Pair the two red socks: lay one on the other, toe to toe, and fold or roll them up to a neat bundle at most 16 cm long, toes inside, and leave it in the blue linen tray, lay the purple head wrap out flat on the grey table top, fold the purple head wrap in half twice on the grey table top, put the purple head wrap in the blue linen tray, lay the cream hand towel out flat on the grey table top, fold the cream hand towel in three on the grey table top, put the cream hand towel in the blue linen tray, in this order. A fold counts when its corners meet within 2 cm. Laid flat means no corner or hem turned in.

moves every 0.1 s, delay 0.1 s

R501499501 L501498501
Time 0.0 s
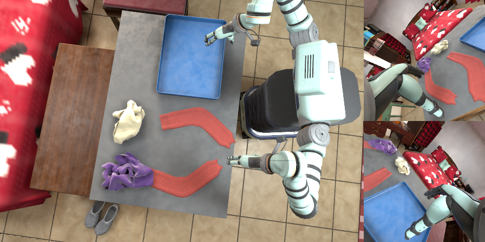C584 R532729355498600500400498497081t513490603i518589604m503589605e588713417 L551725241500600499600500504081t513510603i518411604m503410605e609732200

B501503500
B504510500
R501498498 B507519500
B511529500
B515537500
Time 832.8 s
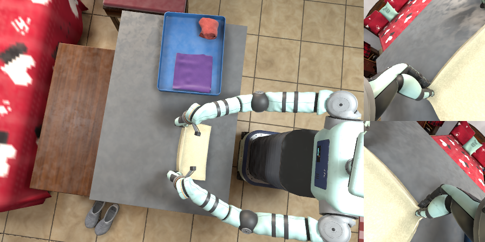C584 R498804282524596488403525505000t513529606i517543605m503542607e582763303 L489802222527596503594474477002t514474605i519459605m504459606e565761177

R503486499 L505486499
R507480499500500501500 L508479499501500501500
R510474499 L510474498500499502500
R513473498500499502500 L513473498500500502500
R516474498501499502500 L516474498501500502500
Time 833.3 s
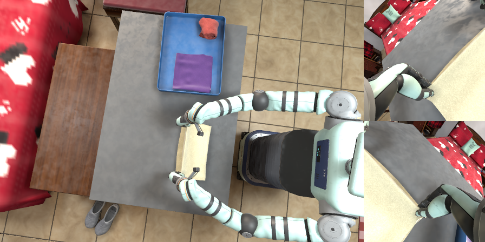C584 R501795281522597488403523505000t512530606i516543605m503542607e582764304 L493792221525597505595476478002t513473605i519459605m504459606e565761173

R518476498501500502500 L518476497501500502500
R519477498500500503500 L519477497500500503500
R521479498500500503500 L520479497500500503500
R522480498501500503500 L522480497501500503500
R523482497501500503500e506508505 L524482497501500503500
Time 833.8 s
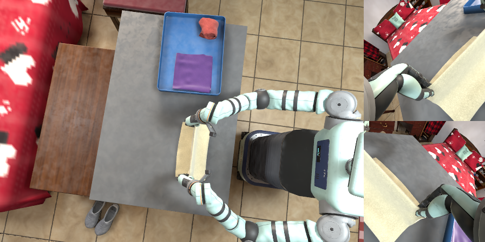C584 R511783280516598489401516505000t512530606i516543605m503542607e586769307 L502780220519598506596483478001t513473605i519459605m504459606e567763165

R525484496500500503500 L525483496500500503500
R526486496500500503500 L526485497500501503500e505504490
R527487496501500503500 L526486497501501503500
R528489496501500503500 L527488497501500503500
R528491495500499502500e507506510 L528490497500500502500
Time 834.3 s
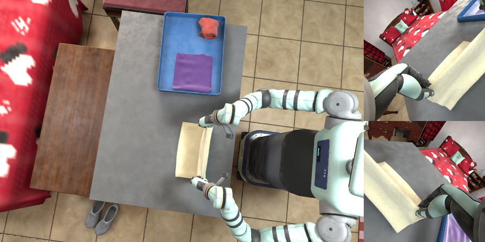C584 R524775278508599491401509505000t512530606i516543605m503542607e590775309 L516772218511599507597491477001t513473605i519459605m504459606e570765157

R527493496500499501500e505499519 L526493497
R524494497e503494523 L523495497
R518496498 L518496498
R512498499e501493514 L513497499
R507498499 L507498499
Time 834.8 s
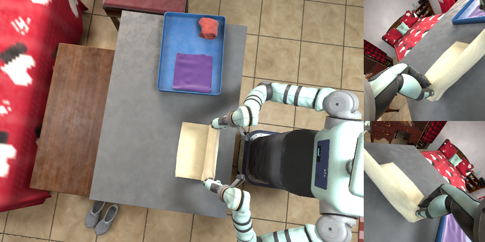C584 R536773276506599491400506505000t512530606i516543605m503542607e593776318 L528770217510599507597492477001t513473605i519459605m504459606e572764151

R503498500 L502499499500500500500
L501499500
hold
hold
hold
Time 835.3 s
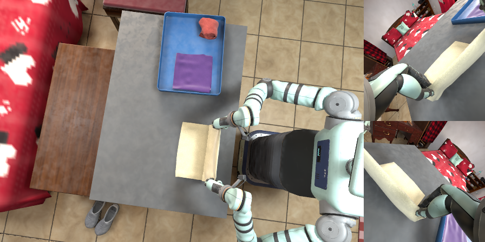C584 R536773276506599491400507504000t512530606i516543605m503542607e594774321 L528770216510599507597492477001t513473605i519459605m504459606e572764150

hold
hold
hold
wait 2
R506498500 L505498500500500501500
R510499499500501502500e503499509 L510499499
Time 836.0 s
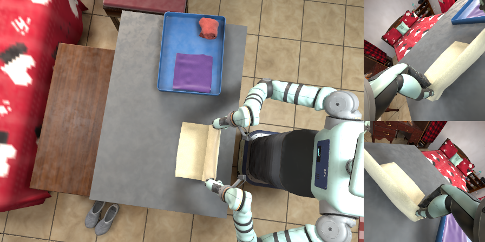C584 R537773276507599491400507504000t512530606i516543605m503542607e594774321 L529770217510599507597492477001t513473605i519459605m504459606e572764150

R514501499500501503500e506499514 L514501498500500502500
R517504499500500503500e508499516 L516503498500500504500
R516506498500500504500e509500515 L515505499501500504500
R513507498500500503500 L513506499501500503500
R509505499500500502500 L509505499500500503500
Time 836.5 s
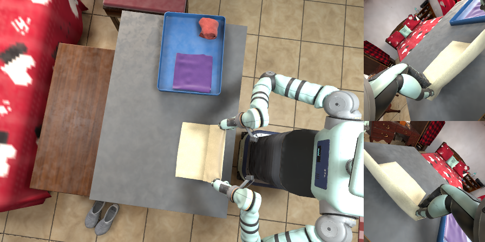C584 R544775276500600491400500506000t512530606i516543606m503542607e597773329 L536772216504600508597498477001t514473605i519459605m504459606e575767146

R506503499 L506504499
R503501499500500501500
hold
hold
hold
hold
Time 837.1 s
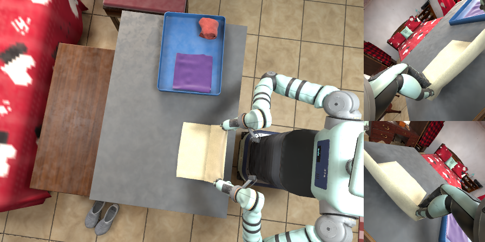C584 R545777275498600491400498506000t512530606i516543606m503542607e599776329 L537774216502600507597500477001t514473605i519459605m504459606e577769145

hold
R499497500501499500500 L496500500
R495495501 L489500501e501507508
R487493502500499498500 L484497503501500499500
R481492503499500497500 L480494504500500498500
R478493504499500496500 L478494503499500496500
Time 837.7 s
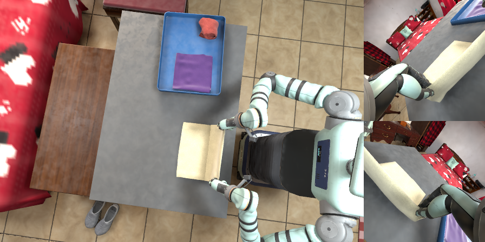C584 R541775276500600492400501504000t512530606i516543606m503542607e598774328 L532774216504600508597498477001t514473605i519459605m504459606e576770148

R477494504500500496500 L479494503499500495500
R477496504500500495500e488494488 L479496503500500495500
R477498504499500495500 L478498503500500495500
R478500503499500495500 L479500503499500495500
R481501503499500495500 L481500503499500495500
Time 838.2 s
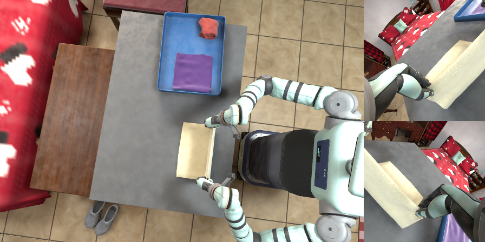C584 R528775278511599491401511504000t512530606i516543606m503542607e591769323 L519773218514599506596487477001t513473605i519459605m504459606e571765154

R486501503499500496500 L486500502499500496500
R491500502500501497500 L492499501500500497500
R497499501 L497499500
hold
L502498500
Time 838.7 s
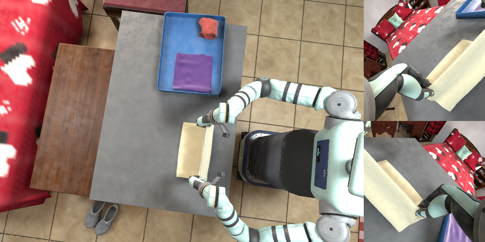C584 R522776279517598490402518505000t512530606i516543606m503542607e587765320 L513774219521598506595481477001t513473605i519459605m504459606e568762159

hold
hold
hold
hold
hold
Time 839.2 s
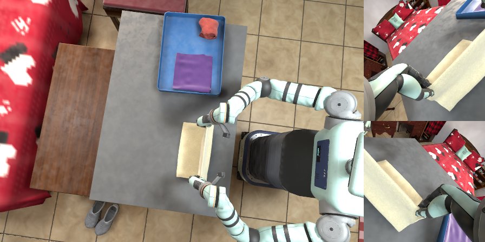C584 R522776279517598490402518505000t512530606i516543606m503542607e588766320 L513774219521598506595481477001t513473605i519459605m504459606e568762159

hold
hold
hold
R500499500 L500498500
R495500500499500498500 L496500501499500498500e498501509
R490502501499500497500 L491502501499500497500
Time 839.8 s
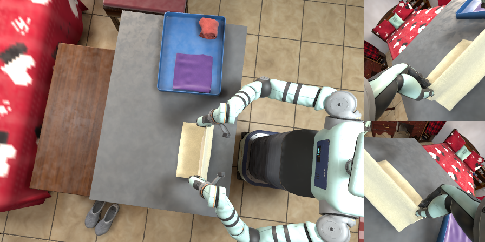C584 R522776279517598490402518505000t512530606i516543606m503542607e587766320 L513774219521598506595481477001t513473605i519459605m504459606e568762159

R485505503499500495500 L486504502499500496500
R482507503499500494500 L482506503499500494500
R481509503499500495500 L481509503499500494500
R481510503499500495500 L482510503499500495500
R482511502499500495500 L484511503499500495500
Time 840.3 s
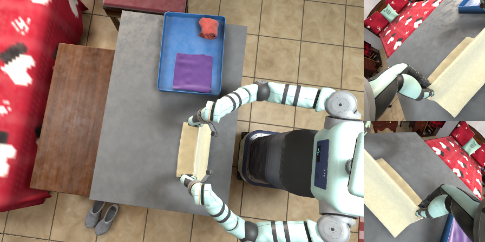C584 R513780280527595488404528504000t512530606i516543606m503542607e583761314 L504778220531595504593471478001t513473605i519459605m504459606e565759167

R483513502499500495500 L484513502499500495500
R485515502500500496500 L486515502499500496500
R487516502500500497500 L488516502500500497500
R489517502 L489516502500500499500
R490518502 L490517502
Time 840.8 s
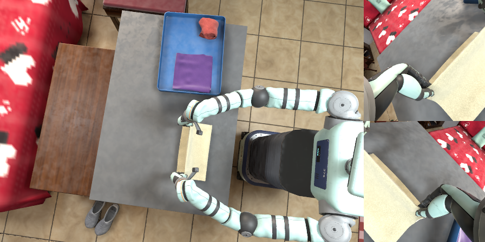C584 R504789281537592486408538504000t512529606i516543606m503541607e578753306 L495787221540591502589461478001t513474605i519459605m504459605e562754177

R492519502 L492518501
R494519501 L494518501
R496518501 L496518501
R498517501 L497516501
R499512500e496484481 L499512500
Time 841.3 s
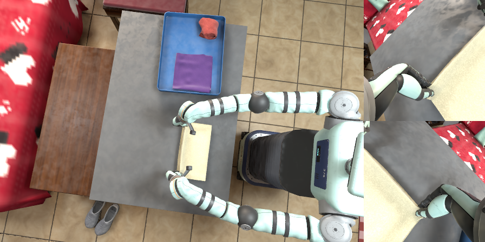C584 R498800281537592486408538503000t512529606i516543605m503541607e576749299 L490798222540591502589461478001t513474605i519459605m504459605e562752184

R502507500e497484483 L501507500
R504502500
hold
hold
hold
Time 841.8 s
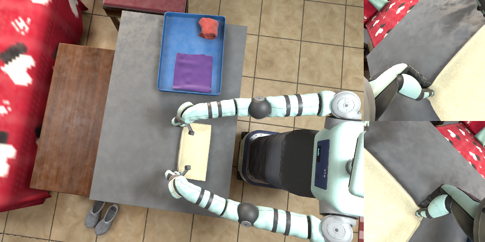C584 R497805281537592487407537504000t512530606i516543605m503541607e575743293 L489802222540592502590462478001t513473605i519460605m504459606e562751187

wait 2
Rt501512496i501497499m500499498 Lt500489497i498502499m500499499
Rt501498498i502510501m500512500 Lt500500499i500487502m499488500
Rt501489499i501517501m500521501 Lt500509499i500482501m500484500
Rt501487499i501518500m501516499 L503499499t500510499i500479500m500481500
Rt500488499i500516498m501511498 Li499485498m500488500
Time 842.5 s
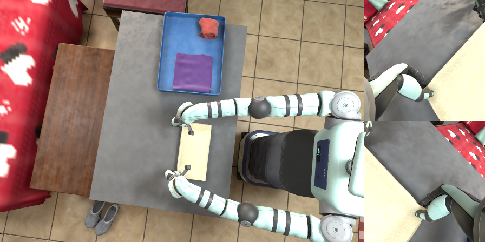C584 R497805282537592487407537504016t513525605i518552607m503555607e575743293 L489802222540592502590462478016t513476605i518449607m504447606e562751187

Rt500494499i500507498 Li499492499
Rt500498500
hold
Li500501500
Rt500501500
hold
R505496501 L503496500t500499500
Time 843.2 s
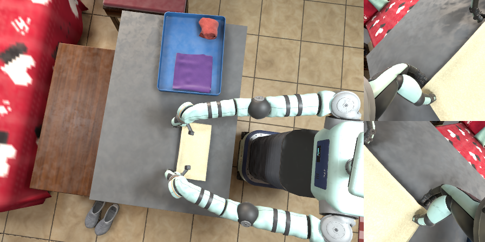C584 R497805282537592487407537504033t513517605i518562605m504562605e575743293 L489802222540592502590462478033t513484604i517438606m503438606e562751187

R504491501e500502504 L502491499
R503485501500500501500 L501484498500500501500
R504482501500499505500 L501480497501502506500
R507480502501499510500 L503479495502504511500
R509483503502499512500e513532524 L505484494503506513500
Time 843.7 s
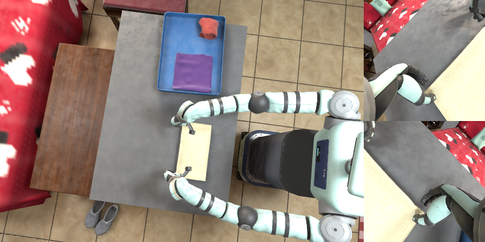C584 R496799282531594488405532503032t513517604i518562605m504562605e576749299 L488796221534594502591468476032t513483604i517438606m503438606e562752183

R508486502502498511500 L506489494503507514500
R507489501501498509500 L505492492503508513500
R507491502501499507500 L505494491504510512500
R507492503501499506500 L505495491504511511500
R507493503502498505500 L506496490503512510500
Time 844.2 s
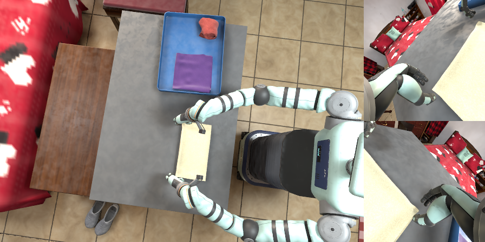C584 R499792284514599491401514502032t513517604i518562605m504562605e583762310 L489791218509599504591493460032t513483604i517438606m503438606e566763167

R508494503502498505500 L507496490504512510500
R509494502501499505500 L507496490504512509500
R509494502501499504500 L507497490504512509500
R509495502501499504500 L507497489505513508500
R509496502501499504500 L507498489505513508500
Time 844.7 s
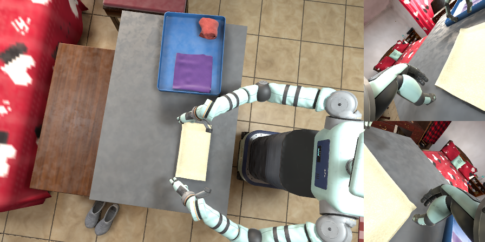C584 R502790285504600494400504499032t513517604i518562605m504562605e587767316 L492789212492599511579513440032t513483604i517438606m503438606e573770156

R509496503501498504500 L507499490506513508500
R510496503501498505500 L508500491506512507500
R511496502501499505500 L508500492507512507500
R511496501501499505500 L508502492507513507500
R511497502501498504500 L509505491507512507500
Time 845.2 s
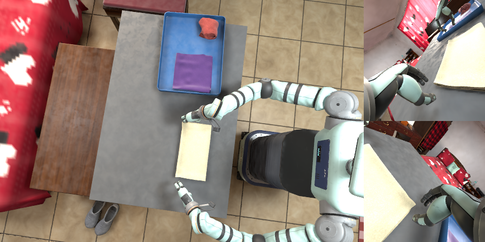C584 R506788286495600497400495497032t513517604i518562605m504562605e592772320 L495789208482595526559531425032t513483604i517438606m503438606e579775148

R511497502501498504500 L509507492508512506500
R512497501501498505500 L509508492508513506500
R512498501501498504500 L508509492508512505500
R512498502501499503500 L508509493507510504500
R509498502500499503500 L507507496506508503500
